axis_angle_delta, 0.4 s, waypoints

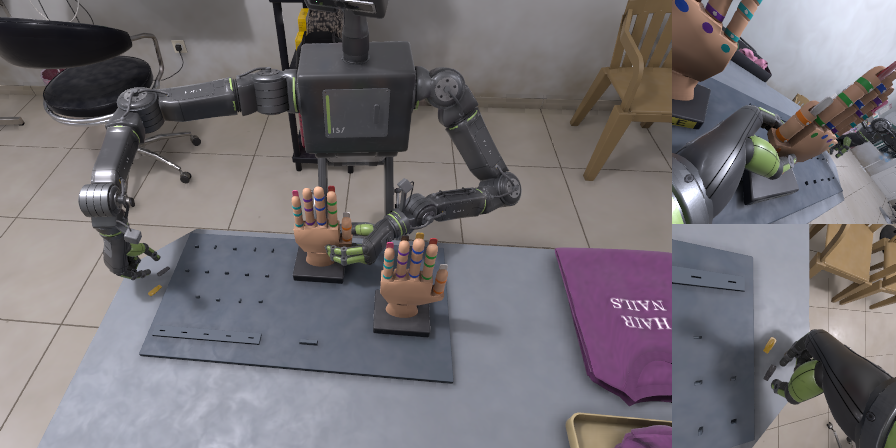R 430 -497 50, -40 33 -85, 65 -56 -52, 14, tips 15 26 124, 16 66 125, 7 45 66, -10 42 59, -22 41 53. L 411 -58 102, -9 -98 -15, -100 9 -1, 22, tips 16 -29 124, 25 -66 125, 7 -66 125, -10 -42 56, -22 -41 51. Base. Camera 1028 -11 871, -66 -4 -75, -2 100 -4

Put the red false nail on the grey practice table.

right position: -0.3 10.3 11.5; rotation: -0.28 -0.63 0.73 15.6; gripper: 1.5; thumb: 0.0 -0.2 0.0; index: -0.1 0.2 0.0; middle: 0.0 -0.1 0.8; ring: 0.0 -0.2 0.7; little: 0.0 -0.1 0.6
left position: -0.1 -0.1 -0.3; rotation: 0.50 0.59 -0.63 0.2; gripper: 0.7; thumb: 0.1 -2.8 -1.1; index: -0.3 1.7 -0.6; middle: -0.1 1.6 -0.6; ring: 0.0 0.0 0.0; little: 0.0 0.0 0.0
base: 0.0 0.0 0.0
